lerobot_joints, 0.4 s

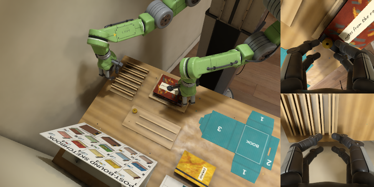R joints 14 -14 82 41 128 138 102, 499 -298 122, 0 0 -100, 98 21 0, 20, tips 19 -18 146, 18 18 147, -18 18 146, -18 -18 146. L joints -28 -48 86 65 133 130 -148, 357 50 70, 0 0 -100, -64 -77 0, 34, tips 18 25 147, 18 -25 147, -18 -25 147, -18 25 147. Torso joints 750. Base. Camera 779 252 1014, -28 -36 -89, -66 75 -9
{"right_j1.pos": 13.7, "right_j2.pos": -14.3, "right_j3.pos": 81.8, "right_j4.pos": 40.6, "right_j5.pos": 127.8, "right_j6.pos": 138.0, "right_j7.pos": 101.6, "right_grip.pos": 15, "right_thumb_x.pos": 18.6, "right_thumb_y.pos": -17.6, "right_thumb_z.pos": 146.3, "right_index_x.pos": 18.4, "right_index_y.pos": 17.9, "right_index_z.pos": 146.8, "right_middle_x.pos": -18.4, "right_middle_y.pos": 18.1, "right_middle_z.pos": 146.2, "right_ring_x.pos": -18.4, "right_ring_y.pos": -17.8, "right_ring_z.pos": 146.5, "left_j1.pos": -28.2, "left_j2.pos": -48.3, "left_j3.pos": 86.5, "left_j4.pos": 65.2, "left_j5.pos": 132.7, "left_j6.pos": 130.1, "left_j7.pos": -148.5, "left_grip.pos": 27, "left_thumb_x.pos": 18.4, "left_thumb_y.pos": 24.8, "left_thumb_z.pos": 146.8, "left_index_x.pos": 18.4, "left_index_y.pos": -25.2, "left_index_z.pos": 147.0, "left_middle_x.pos": -18.4, "left_middle_y.pos": -24.9, "left_middle_z.pos": 146.6, "left_ring_x.pos": -18.4, "left_ring_y.pos": 24.6, "left_ring_z.pos": 146.6, "t1.pos": 749.9, "forward.pos": 0.0, "left.pos": 0.0, "turn_left.pos": 0.0}

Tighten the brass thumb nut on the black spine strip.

{"right_j1.pos": 13.7, "right_j2.pos": -14.3, "right_j3.pos": 81.8, "right_j4.pos": 40.6, "right_j5.pos": 127.8, "right_j6.pos": 138.0, "right_j7.pos": 101.6, "right_grip.pos": 15, "right_thumb_x.pos": 18.6, "right_thumb_y.pos": -17.7, "right_thumb_z.pos": 146.3, "right_index_x.pos": 18.4, "right_index_y.pos": 17.8, "right_index_z.pos": 146.9, "right_middle_x.pos": -18.4, "right_middle_y.pos": 18.8, "right_middle_z.pos": 145.8, "right_ring_x.pos": -18.4, "right_ring_y.pos": -18.1, "right_ring_z.pos": 146.6, "left_j1.pos": -31.3, "left_j2.pos": -41.6, "left_j3.pos": 76.8, "left_j4.pos": 72.4, "left_j5.pos": 127.7, "left_j6.pos": 137.3, "left_j7.pos": -96.2, "left_grip.pos": 27, "left_thumb_x.pos": 18.4, "left_thumb_y.pos": 24.9, "left_thumb_z.pos": 146.8, "left_index_x.pos": 18.4, "left_index_y.pos": -25.7, "left_index_z.pos": 146.9, "left_middle_x.pos": -18.4, "left_middle_y.pos": -24.3, "left_middle_z.pos": 146.8, "left_ring_x.pos": -18.4, "left_ring_y.pos": 24.7, "left_ring_z.pos": 146.6, "t1.pos": 749.9, "forward.pos": 0.1, "left.pos": 0.0, "turn_left.pos": 0.0}
